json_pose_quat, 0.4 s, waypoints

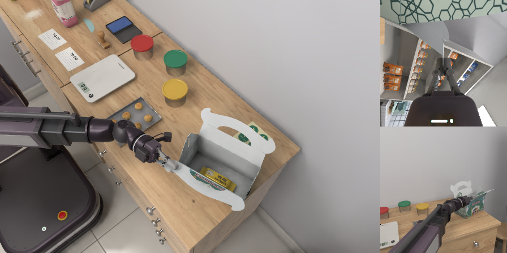R 630 449 999, 98 18 7, -15 47 87, 0. Camera 909 264 1744, -40 35 -85, 65 76 1
{"arm": {"position": [0.630, 0.449, 0.999], "rotation": [0.596, 0.290, 0.615, 0.426], "gripper": 0.000}}

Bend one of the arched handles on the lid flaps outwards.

{"arm": {"position": [0.630, 0.447, 0.990], "rotation": [0.522, 0.388, 0.576, 0.494]}}
